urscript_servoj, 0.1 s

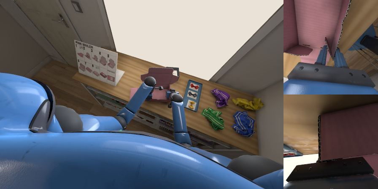R joints -11 2 90 0 -50 0, 583 -113 27, 66 13 -74, -19 98 0, 13. L joints -22 11 94 0 -105 124, 468 56 56, 0 0 -100, -98 -20 0, 27. Torso joints 757. Camera 90 17 824, 46 11 -88, 24 -97 0
servoj([-0.2007, 0.0266, 1.5721, -0.0026, -0.8644, 0.0069]) # right
rq_move(218) # right
servoj([-0.3916, 0.1888, 1.6462, -0.0002, -1.8325, 2.1665]) # left
rq_move(181) # left
set_torso([0.757])

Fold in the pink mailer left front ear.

servoj([-0.1953, 0.0165, 1.5467, 0.0077, -0.8000, -0.0102]) # right
rq_move(231) # right
servoj([-0.4027, 0.1983, 1.6313, -0.0003, -1.8268, 2.1772]) # left
rq_move(209) # left
